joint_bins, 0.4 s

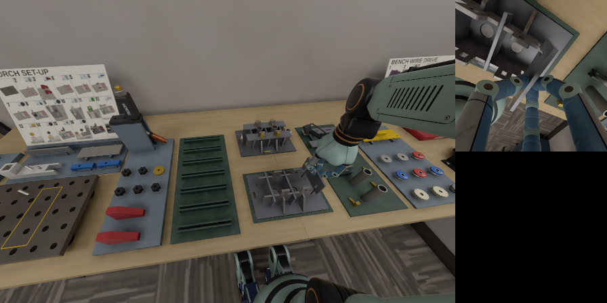R joints 24 -14 122 5 61 64, 280 -121 125, 0 -1 -100, -1 -100 1, 0, tips 0 -11 146, 5 5 145, -5 5 146. Torso joints 146. Base. Camera 60 199 536, 64 -9 -77, -14 -99 0

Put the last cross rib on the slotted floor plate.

127 129 132 128 123 127 62 128 128 128 128 128 128 128 128 128 128 128 128 128
